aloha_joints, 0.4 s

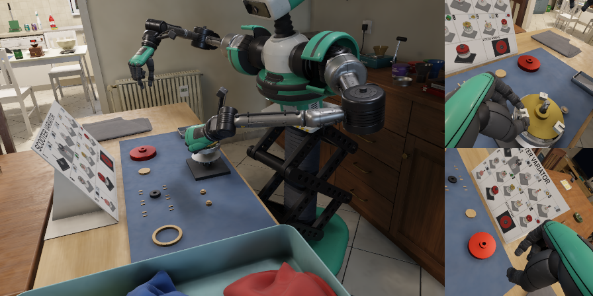R joints 148 84 -117 117 94 -69 14, 490 -308 263, 0 0 -100, 94 35 0, 11, tips 15 28 125, 15 65 126, 7 43 74, -10 40 66, -21 40 59. L joints 88 59 -87 109 122 -41 7, 455 37 131, -46 -56 -69, -78 63 1, 4, tips 15 -33 124, 16 -60 126, 7 -44 66, -10 -42 58, -21 -41 53. Torso joints 177. Base. Camera 913 922 572, -47 -78 -43, -84 54 -6
[1.529, 1.021, -1.512, 1.908, 2.129, -0.711, 0.124, 0.05, 0.015, -0.033, 0.124, 0.016, -0.060, 0.126, 0.007, -0.044, 0.066, -0.010, -0.042, 0.058, -0.021, -0.041, 0.053, 2.580, 1.470, -2.038, 2.049, 1.640, -1.199, 0.243, 0.12, 0.015, 0.028, 0.125, 0.015, 0.065, 0.126, 0.007, 0.043, 0.074, -0.010, 0.040, 0.066, -0.021, 0.040, 0.059, 0.177, 0.000, 0.000, 0.000]

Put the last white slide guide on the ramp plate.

[1.523, 1.019, -1.513, 1.903, 2.128, -0.708, 0.119, 0.00, 0.015, -0.037, 0.123, 0.016, -0.056, 0.124, 0.007, -0.044, 0.065, -0.010, -0.042, 0.058, -0.021, -0.042, 0.053, 2.580, 1.470, -2.038, 2.049, 1.640, -1.199, 0.243, 0.12, 0.015, 0.028, 0.125, 0.015, 0.064, 0.126, 0.006, 0.043, 0.074, -0.010, 0.040, 0.065, -0.021, 0.040, 0.059, 0.177, 0.000, 0.000, 0.000]
